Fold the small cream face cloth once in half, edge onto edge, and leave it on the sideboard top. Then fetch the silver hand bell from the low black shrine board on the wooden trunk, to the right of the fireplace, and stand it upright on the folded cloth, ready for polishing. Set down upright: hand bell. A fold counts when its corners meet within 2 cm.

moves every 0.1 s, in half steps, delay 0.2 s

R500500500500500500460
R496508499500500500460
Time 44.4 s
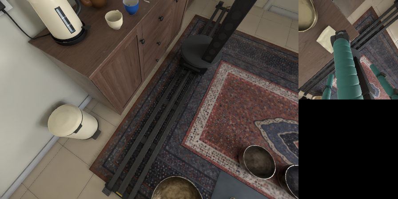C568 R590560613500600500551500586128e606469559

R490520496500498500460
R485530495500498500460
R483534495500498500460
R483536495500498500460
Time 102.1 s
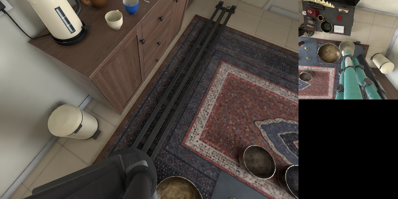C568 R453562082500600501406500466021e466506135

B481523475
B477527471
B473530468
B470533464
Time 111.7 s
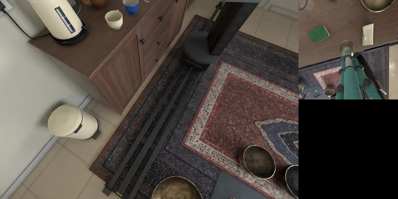C568 R544562568500600500506500600021e588506535

R509506510
R521512522
R534516540
R543520556
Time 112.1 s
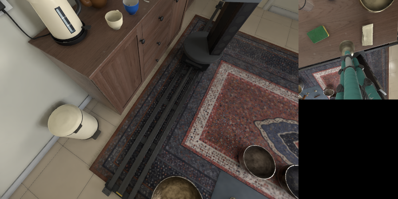C568 R545563570500600500506500600021e589506535

R549526567
R551534572
R549548567
R549560559
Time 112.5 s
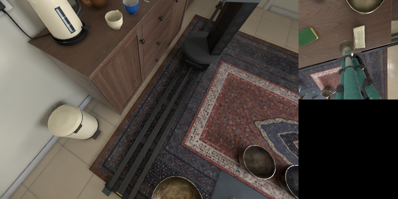C568 R555569583500600499506501600021e592506539

R541562544
R531558530
R519546517
R510530510
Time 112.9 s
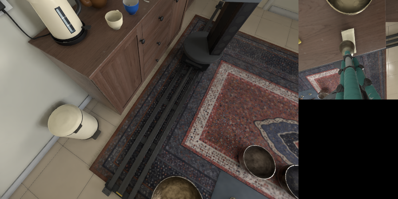C568 R564582594500600499506501600021e595506545

R503514505
hold
hold
R500498498
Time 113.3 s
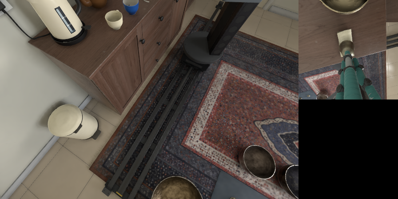C568 R566588597500600500506500600021e595507546

R500500498
R500510500
R500522502
R498526500
R498524498
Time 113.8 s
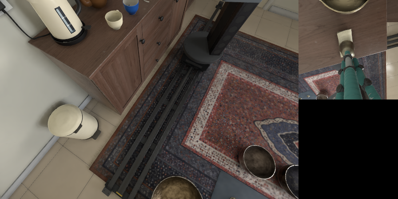C568 R566590597500600500506500600021e595507546

R500516498
R500512500
R500510500
R502510500
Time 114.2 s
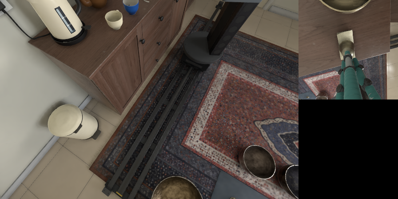C568 R566595596500600500506500600021e594507547

hold
hold
hold
hold
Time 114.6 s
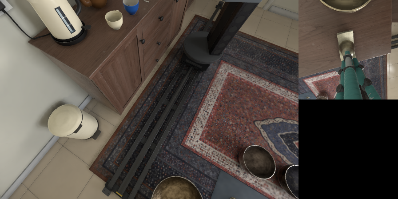C568 R566597596500600500506500600021e594507547

hold
hold
hold
hold
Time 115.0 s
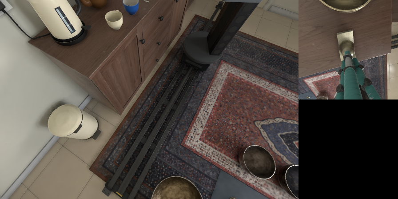C568 R566597596500600500506500600021e594507547

R500502500500500500539
hold
hold
hold
hold
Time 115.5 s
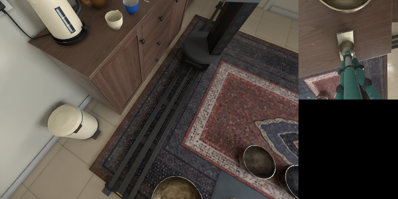C568 R566597597500600500506500600026e594507547

hold
hold
hold
hold
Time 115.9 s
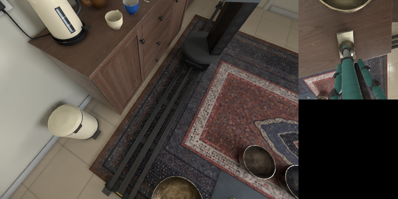C568 R566597596500600500506500600059e594507547

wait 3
R500498500
R500488500
R500472500
R502452500
R504436499
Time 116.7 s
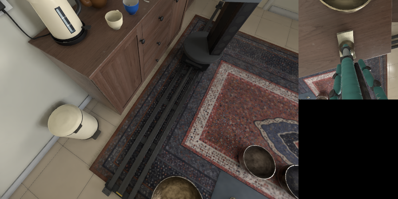C568 R566596596500600500506500600060e594507547

R510424491
R517420483
R528424468
R538432458
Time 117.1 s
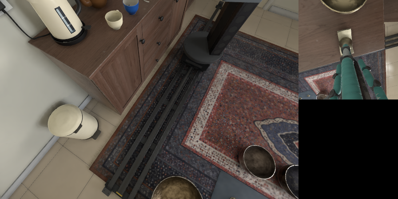C568 R567582596500600500506500600060e597506545

R540444458
R538458468
R528470476
R517480485
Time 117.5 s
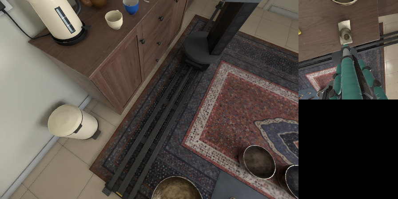C568 R574567588499600501506499600060e603506537

R508490491
hold
hold
R498502502500506498490
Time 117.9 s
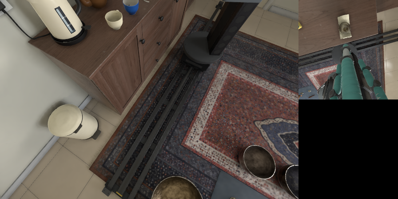C568 R579562584500600500506500600060e606506535

R495504505500512498500
R493506507500520500500
R492506509500528500500
R490508510500534500500
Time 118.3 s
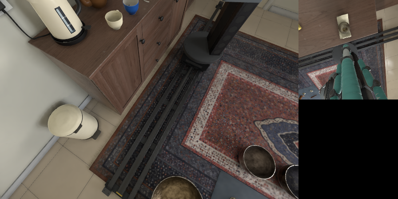C568 R578563585501600500511500599055e605506535

R488508510500536502500
R488508510500536502500
R490508512502536500500
R488510512502536500500
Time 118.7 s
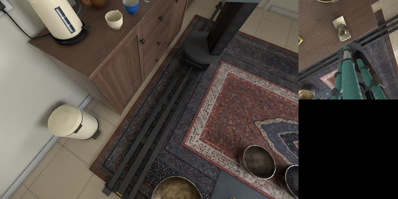C568 R576564587500600499535501594050e602506537

R488512512502536500500
R488514512500536500500
R488516512500534500500
R487518514502534500500
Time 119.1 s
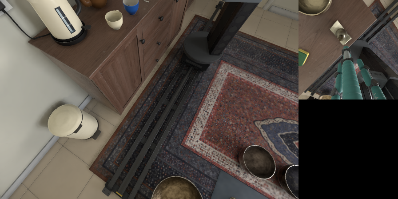C568 R573567589500600500559500580050e599506538

R487522514502536500500
R490522512500536500500
R490522510500536500500
R490522510502536500500
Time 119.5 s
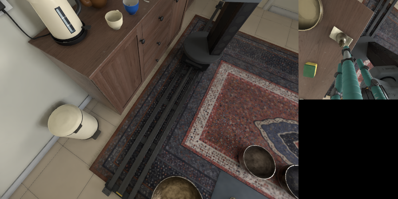C568 R571571592500600500579500561050e596506541

R488522510502536500500
R488520510502532502500
R490520510502528502500
R495514507500522500500
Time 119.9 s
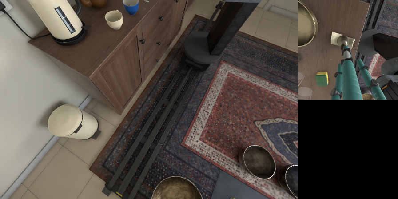C568 R568576595501600500593500537050e594507542

R495508505500514500500
hold
hold
hold
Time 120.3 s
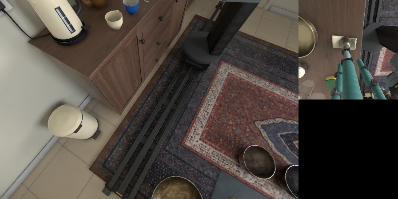C568 R566579597500600500598500520050e592507544

R500516498
R500534498
R502548500
R502556500
